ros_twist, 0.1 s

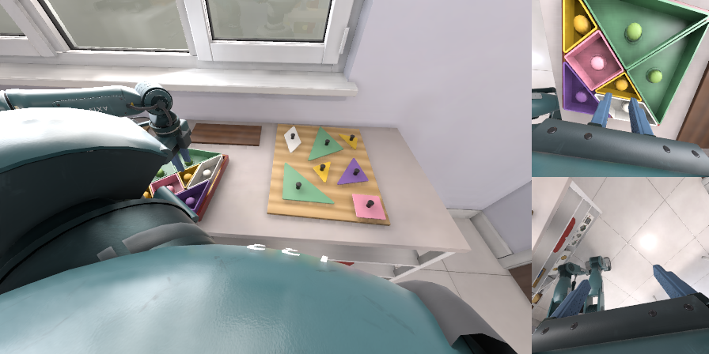R 287 -385 310, 0 0 -100, 0 -100 0, 110. L 242 507 101, -1 1 -100, 89 46 0, 31. Base. Head 40 50. Camera 88 49 525, 49 41 -77, 64 -77 0

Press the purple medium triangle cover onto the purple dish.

right_twist: {linear: {x: 0.000, y: 0.000, z: 0.000}, angular: {x: 0.00, y: 0.00, z: 0.00}}
right_gripper: {position: 0.110}
left_twist: {linear: {x: 0.001, y: -0.003, z: 0.000}, angular: {x: -0.03, y: -0.02, z: 0.01}}
left_gripper: {position: 0.031}
cmd_vel: {linear: {x: 0.000, y: 0.000}, angular: {z: 0.00}}
head: {pan: 0.00, tilt: 0.00}
